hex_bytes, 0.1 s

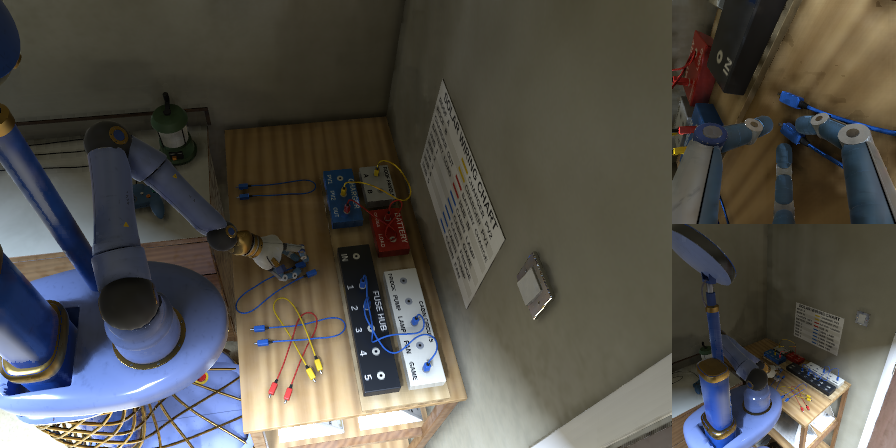R -46 1289 746, 71 69 12, -68 72 -11, 28, tips 0 -22 145, 19 11 145, -19 11 145. Base. Camera 2098, 3 83 56, 100 -4 0

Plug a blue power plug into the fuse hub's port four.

7FE818817800800800CD7800800800800800800800800800800800800
